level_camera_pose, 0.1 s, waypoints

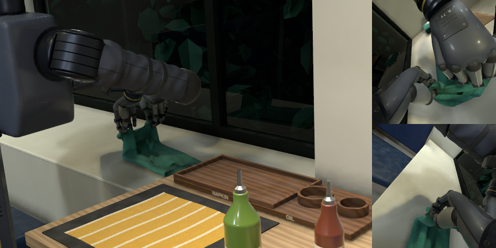R -242 553 1918, -2 100 3, -52 -3 85, 0, tips 16 48 120, 21 59 125, 3 55 124, -13 52 122, -28 54 109. L -155 555 1999, -1 100 0, -75 -1 66, 0, tips 17 -46 121, 20 -59 126, 3 -53 124, -13 -51 122, -28 -53 109. Base. Camera 652, -2 27 96, 100 7 0
R440638730498600503448497585000t500500500i500500500m500500500r500500500l500500500 L461639750499600500425499566000t500500500i500500500m500500500r500500500l500500500 B500500500

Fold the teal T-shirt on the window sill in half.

R443635725498600502448498585000t503520489i499481492m501493497l500501500 L465635745500600500425499567000t502475486i499521491m501506497
